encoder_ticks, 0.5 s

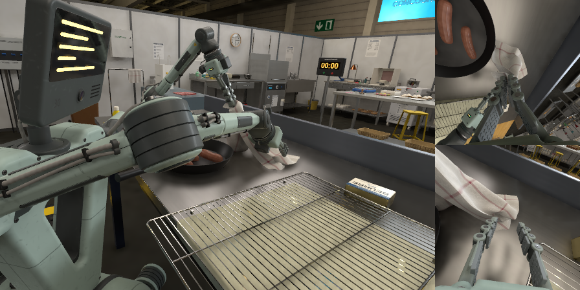R joints 115 -14 -105 67 -70 26 13, 554 405 997, 28 78 -56, 94 -34 0, 47. L joints 37 101 12 103 -80 112 172, 381 516 1130, 42 12 -90, 29 92 26, 3. Torso joints 280. Camera 510 -400 1268, -18 93 -32, 98 20 5
3352,1884,857,2806,1247,2347,2197,47,2466,3197,2188,3225,1135,3327,4008,3,280

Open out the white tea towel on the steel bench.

3409,1816,767,2799,1201,2288,2382,47,2465,3198,2189,3225,1136,3326,4008,6,280
